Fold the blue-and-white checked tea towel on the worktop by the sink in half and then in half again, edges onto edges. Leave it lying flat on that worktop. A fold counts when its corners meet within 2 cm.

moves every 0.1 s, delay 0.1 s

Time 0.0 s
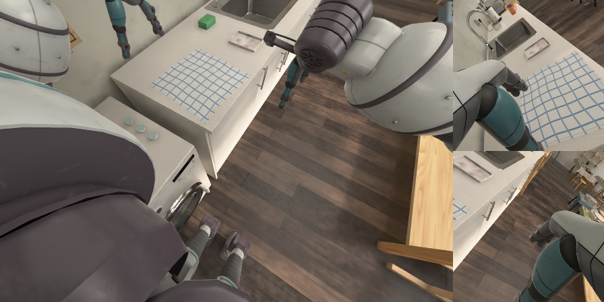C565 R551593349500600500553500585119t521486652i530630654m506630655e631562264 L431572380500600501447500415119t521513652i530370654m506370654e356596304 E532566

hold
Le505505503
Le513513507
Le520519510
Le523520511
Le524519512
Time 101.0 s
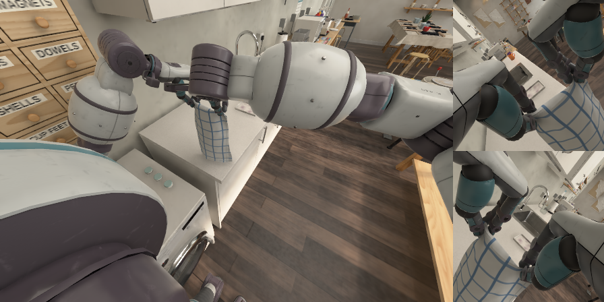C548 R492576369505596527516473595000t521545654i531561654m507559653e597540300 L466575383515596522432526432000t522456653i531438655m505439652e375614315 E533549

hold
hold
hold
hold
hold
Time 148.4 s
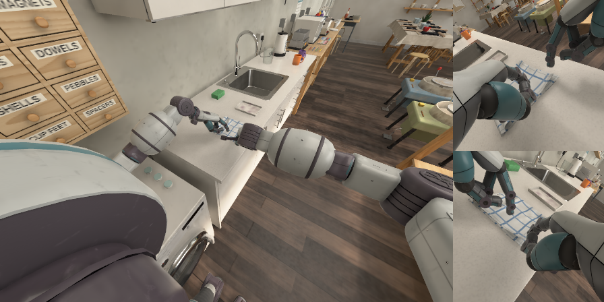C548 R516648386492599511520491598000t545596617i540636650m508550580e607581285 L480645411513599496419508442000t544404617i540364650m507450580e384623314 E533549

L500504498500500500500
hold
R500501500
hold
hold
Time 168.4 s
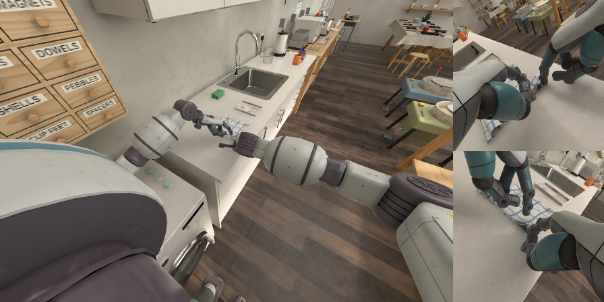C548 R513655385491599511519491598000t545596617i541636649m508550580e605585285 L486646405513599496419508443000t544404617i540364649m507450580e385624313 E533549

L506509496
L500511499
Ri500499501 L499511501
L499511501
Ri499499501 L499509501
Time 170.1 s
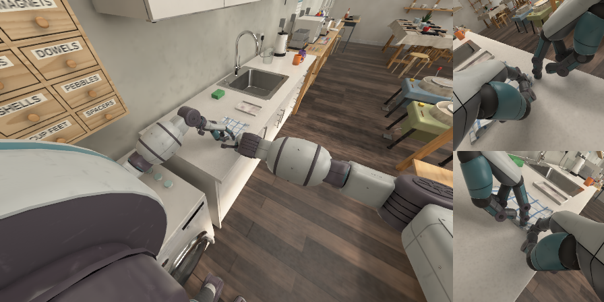C548 R516655384491599511519491598000t545596617i540636650m508550580e607585283 L488653403513599496419509443000t544404617i540363650m507450580e387628310 E533549

R502500499
hold
hold
L500499500
L501498500i499501500
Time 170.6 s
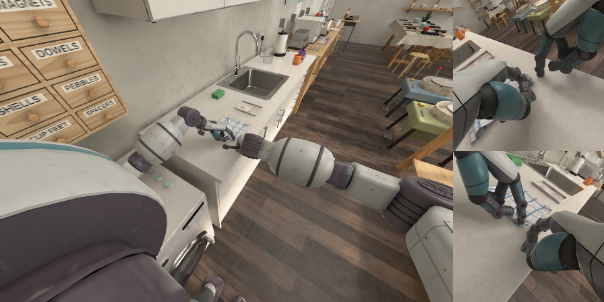C548 R517655383491599511519491598000t545596617i540636650m508550580e608585282 L489653403513599496419509443000t544404617i540364650m507450580e387628310 E533549

L502498499
L503499498
L502499498
Li501499500
hold
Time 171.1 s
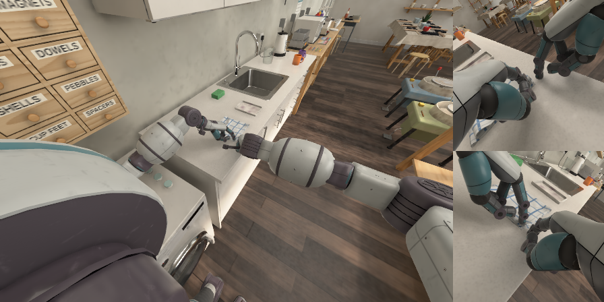C548 R517655383491599511519491598000t545596617i540636650m508550580e608585282 L489652403513599496419508443000t544404617i539365650m507450580e387628310 E533549

Ri500500499
hold
R502500499 L500498500
R503500498 L500495500
R503500498i500500501 L500493500
R502500499 L500494500
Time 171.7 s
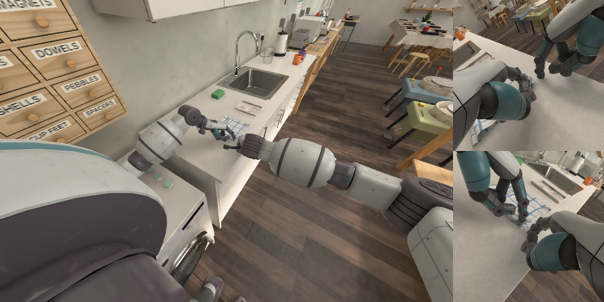C548 R518655383491599511519491598000t545596617i540636649m508550580e609585282 L489650403513599496419508443000t544404617i540364650m507450580e387627310 E533549

L500496500
hold
hold
hold
R501496499 L500495500
R503489497 L498489500
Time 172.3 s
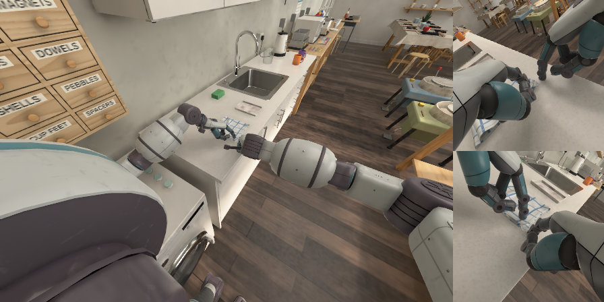C548 R518655382491599511519491598000t545596617i540636650m508550580e609585282 L489649403513599496418508443000t544404617i540364650m507450580e387627311 E533549

R504479494 L495479499
R504470488 L491471496
R504462482 L485464492e487488502
R503458478 L481463490
R502462476 L479468489
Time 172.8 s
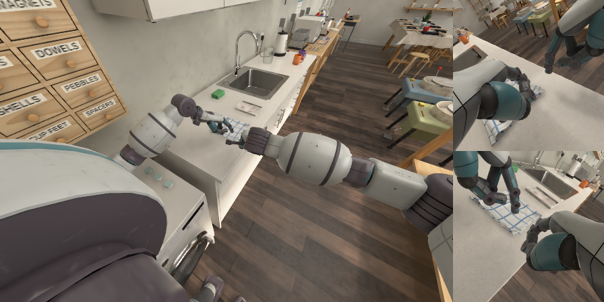C548 R520641377491599511519491598000t545596617i540636650m508550580e614579280 L485636400513599496419509443000t544404617i540364650m507450580e383623313 E533549

R501468477e512486495 L480475489
R500477482e509492496 L484485491
R500486488 L489492494
R500494494 L495497497
R500498498
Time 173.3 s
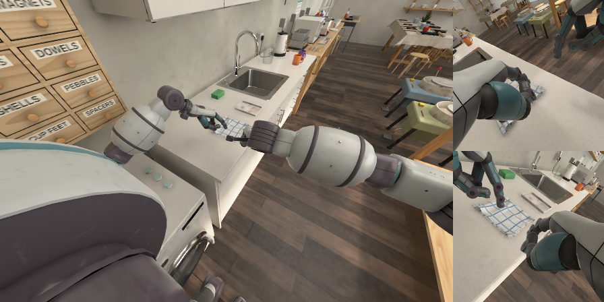C548 R520628368491599511519491598000t545596617i540636650m508550580e620572277 L477626396513599496419509443000t544404617i540364650m507450580e375618310 E533549

hold
hold
hold
hold
hold
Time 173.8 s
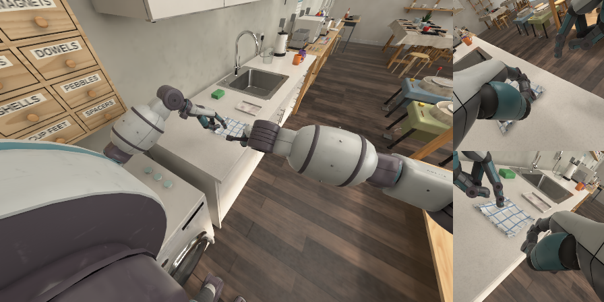C548 R520628367491599511519491598000t545596617i540636650m508550580e620572277 L477626396513599496418508443000t544404617i540364650m507450580e375618310 E533549

hold
hold
hold
hold
hold
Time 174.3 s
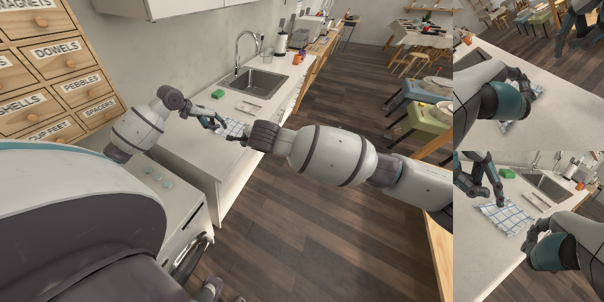C548 R520628367491599511519491598000t545596617i540636650m508550580e620572277 L477626396513599496418508443000t544404617i540364650m507450580e375618310 E533549

done
